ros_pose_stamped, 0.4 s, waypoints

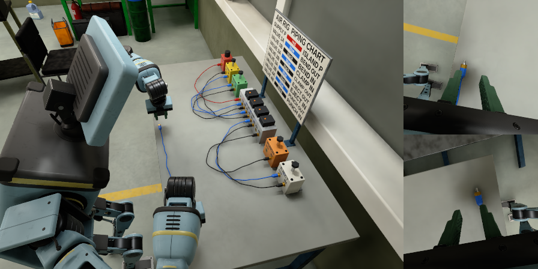R 397 -274 75, 0 -26 -97, -100 1 -1, 32. L 379 296 78, 0 26 -97, 100 1 1, 32. Base. Camera 371 -556 861, 16 66 -74, 97 -23 0
right_pose: {position: {x: 0.3970, y: -0.2742, z: 0.0754}, orientation: {x: 0.697, y: -0.705, z: 0.094, w: 0.090}}
right_gripper: {position: 0.0320}
left_pose: {position: {x: 0.3785, y: 0.2959, z: 0.0779}, orientation: {x: -0.699, y: -0.703, z: -0.094, w: 0.091}}
left_gripper: {position: 0.0320}
base: {forward: 0.0000, left: 0.0000, turn_left: 0.000}

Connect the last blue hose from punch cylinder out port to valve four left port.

right_pose: {position: {x: 0.3992, y: -0.2726, z: 0.0748}, orientation: {x: 0.698, y: -0.704, z: 0.090, w: 0.092}}
left_pose: {position: {x: 0.3809, y: 0.2973, z: 0.0765}, orientation: {x: -0.699, y: -0.703, z: -0.093, w: 0.091}}
base: {forward: -0.0174, left: -0.0086, turn_left: 0.000}
